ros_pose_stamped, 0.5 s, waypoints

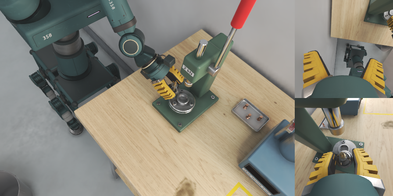R 685 62 100, 73 28 -62, 36 -93 0, 40. L 533 329 316, 0 0 -100, 0 -100 0, 87. Camera 918 -307 730, -35 38 -86, 66 75 6
right_pose: {position: {x: 0.6851, y: 0.0620, z: 0.0995}, orientation: {x: -0.884, y: -0.164, z: -0.430, w: 0.081}}
right_gripper: {position: 0.0405}
left_pose: {position: {x: 0.5329, y: 0.3292, z: 0.3159}, orientation: {x: 1.000, y: 0.000, z: 0.001, w: 0.000}}
left_gripper: {position: 0.0870}

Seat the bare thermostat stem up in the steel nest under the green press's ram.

right_pose: {position: {x: 0.7054, y: 0.0700, z: 0.0973}, orientation: {x: -0.884, y: -0.158, z: -0.432, w: 0.078}}
right_gripper: {position: 0.0348}
left_pose: {position: {x: 0.5330, y: 0.3291, z: 0.3159}, orientation: {x: 1.000, y: 0.000, z: 0.000, w: 0.000}}
